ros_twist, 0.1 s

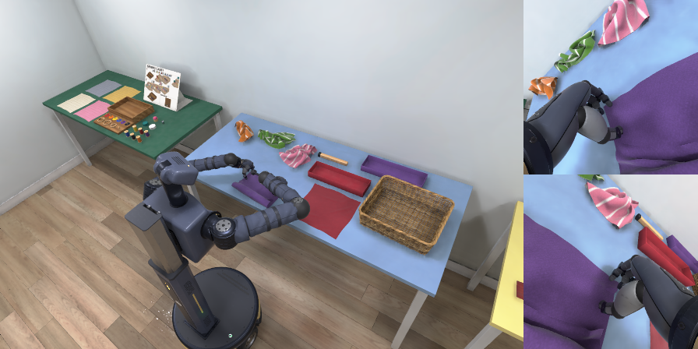R 575 -121 15, 0 0 -100, 100 -7 0, 28, tips 15 17 124, 15 76 125, 6 44 74, -10 40 66, -22 39 60. L 597 107 15, 0 0 -100, -100 1 0, 27, tips 15 -17 125, 15 -76 125, 6 -44 74, -10 -41 66, -21 -39 60. Base. Camera -409 -896 1336, 54 49 -69, 59 -80 -10

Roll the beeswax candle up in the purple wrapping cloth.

right_twist: {linear: {x: 0.000, y: 0.000, z: 0.000}, angular: {x: 0.00, y: 0.00, z: 0.00}}
right_gripper: {position: 0.027}
right_thumb: {thumb_x: 0.000, thumb_y: 0.000, thumb_z: 0.000}
right_index: {index_x: 0.000, index_y: 0.000, index_z: 0.000}
right_middle: {middle_x: 0.000, middle_y: 0.000, middle_z: 0.000}
right_ring: {ring_x: 0.000, ring_y: 0.000, ring_z: 0.000}
right_little: {little_x: 0.000, little_y: 0.000, little_z: 0.000}
left_twist: {linear: {x: 0.003, y: -0.008, z: 0.000}, angular: {x: 0.00, y: 0.00, z: 0.00}}
left_gripper: {position: 0.027}
left_thumb: {thumb_x: 0.000, thumb_y: 0.000, thumb_z: 0.000}
left_index: {index_x: 0.000, index_y: 0.000, index_z: 0.000}
left_middle: {middle_x: 0.000, middle_y: 0.000, middle_z: 0.000}
left_ring: {ring_x: 0.000, ring_y: 0.000, ring_z: 0.000}
left_little: {little_x: 0.000, little_y: 0.000, little_z: 0.000}
cmd_vel: {linear: {x: 0.000, y: 0.000}, angular: {z: 0.00}}
